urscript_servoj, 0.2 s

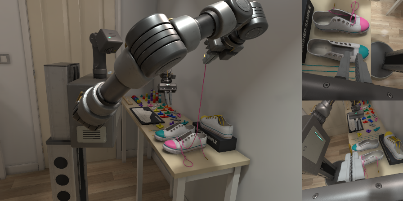R joints 142 43 -115 81 -26 83 -91, 481 -200 484, -23 81 -54, 96 26 -1, 2. L joints 119 58 -94 131 -56 27 97, 415 192 215, 8 -58 -81, -99 -13 0, 12. Torso joints 608. Base. Camera 228 -906 507, 7 97 -25, 100 -6 4
servoj([2.4721, 0.7542, -2.0155, 1.4198, -0.4610, 1.4518, -1.5855]) # right
rq_move(249) # right
servoj([2.0847, 1.0148, -1.6430, 2.2923, -0.9772, 0.4681, 1.6877]) # left
rq_move(226) # left
set_torso([0.608])
set_base([0.000, 0.000, 0.0000])

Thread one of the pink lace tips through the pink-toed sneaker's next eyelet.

servoj([2.4936, 0.6825, -2.0076, 1.5994, -0.4903, 1.2431, -1.5486]) # right
rq_move(254) # right
